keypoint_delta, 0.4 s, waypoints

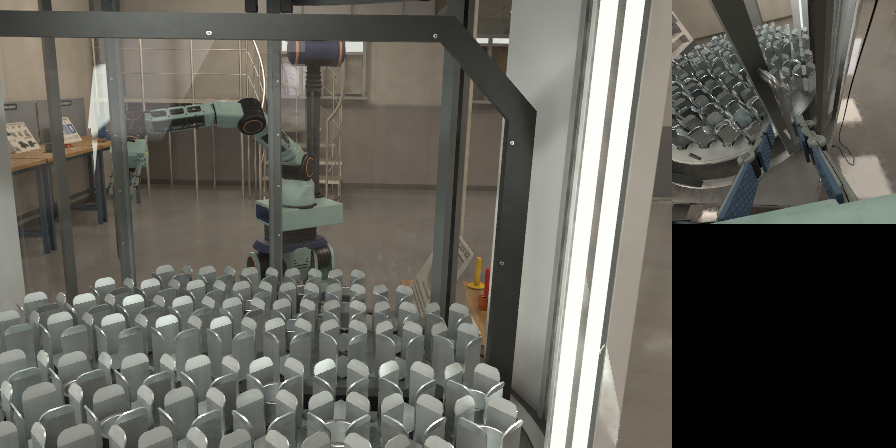R -569 292 1555, 11 58 -81, -99 -1 -14, 34. Base. Camera 779, 0 23 97, 100 -2 0

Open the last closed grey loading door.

R654485574474514500463514517 B500500500
